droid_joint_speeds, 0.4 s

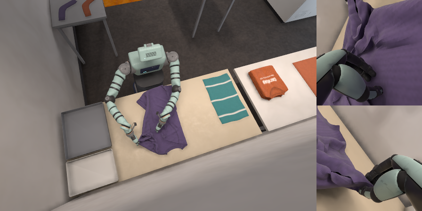R joints 79 59 -48 67 86 -57 24, 751 -293 87, 20 6 -98, 94 26 21, 3, tips 13 33 104, 18 48 105, 3 49 105. L joints 86 10 -38 51 70 -76 21, 678 -79 14, 0 0 -100, -71 71 0, 20, tips 13 -23 104, 18 -55 106, 3 -56 105. Torso joints 137. Base. Camera 937 -197 1430, -32 12 -94, 29 96 3

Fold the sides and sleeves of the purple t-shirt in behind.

[0.01, -0.01, 0.00, -0.01, 0.00, 0.00, 0.00, 0.99, 0.000, 0.000, 0.000, 0.000, 0.000, 0.000, 0.000, 0.000, 0.000, 0.00, 0.00, 0.00, 0.00, 0.00, 0.00, 0.00, 0.73, 0.000, 0.000, 0.000, -0.002, -0.002, 0.000, 0.000, 0.000, 0.000, 0.000, 0.000, 0.000, 0.000]
